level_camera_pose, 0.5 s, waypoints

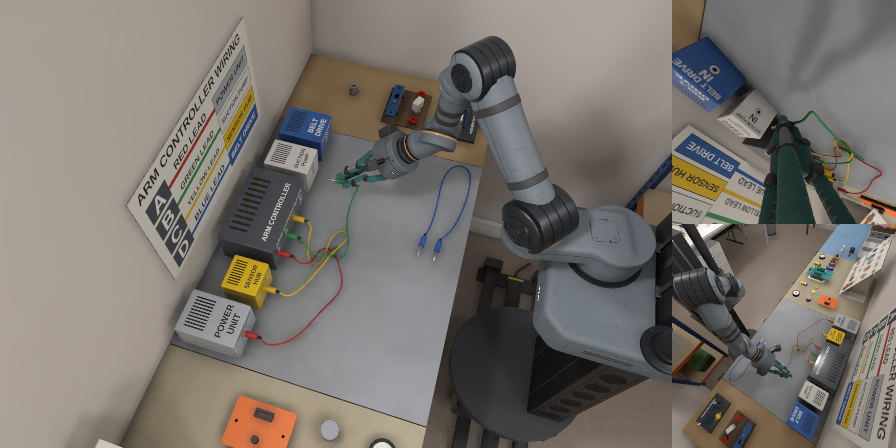R 18 1086 776, -68 72 13, 71 69 -14, 16. Camera 1963, -1 86 51, 100 1 0
R504771444432572513571569486016

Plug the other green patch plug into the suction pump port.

R500777451434572522568570477008
